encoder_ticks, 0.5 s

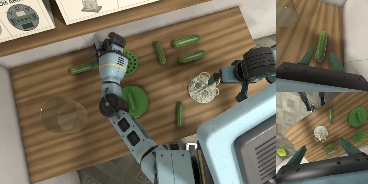R joints 122 6 -69 98 106 -109 97, 364 29 372, 0 0 -100, 0 100 0, 110. L joints 79 40 -57 49 23 -100 -70, 549 590 67, -21 67 -71, 96 29 0, 56. Torso joints 455. Base. Camera 184 353 1118, 19 0 -98, 0 -100 0
3440,2117,1258,3168,3250,805,3154,110,2947,2499,1405,2609,2305,914,1248,56,455,0,0,2048

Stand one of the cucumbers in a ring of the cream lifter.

3440,2117,1258,3169,3250,805,3154,110,2923,2472,1400,2525,2292,993,1255,56,455,0,0,2048
